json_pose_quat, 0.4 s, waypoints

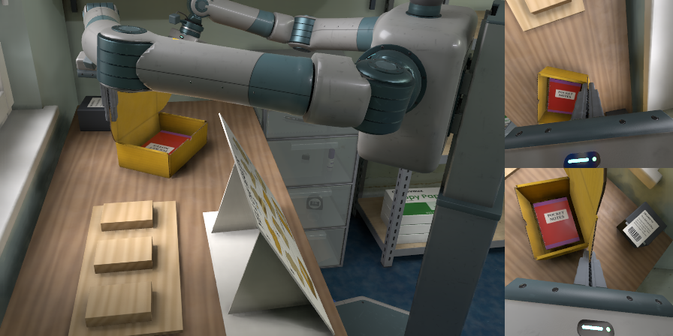R 778 -148 931, 19 38 -90, 94 -34 6, 2. L 755 153 954, 12 -11 -99, 88 47 6, 2. Base. Camera -84 1063 1492, 37 -78 -50, -90 -44 3
{"right": {"position": [0.778, -0.148, 0.931], "rotation": [0.102, -0.795, -0.565, -0.193], "gripper": 0.002}, "left": {"position": [0.755, 0.153, 0.954], "rotation": [0.083, 0.515, 0.853, -0.016], "gripper": 0.002}, "base": [0.000, 0.000, 0.000]}

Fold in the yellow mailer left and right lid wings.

{"right": {"position": [0.755, -0.132, 0.928], "rotation": [0.066, -0.906, -0.351, -0.228], "gripper": 0.000}, "left": {"position": [0.737, 0.135, 0.951], "rotation": [0.101, 0.287, 0.953, -0.006], "gripper": 0.000}}
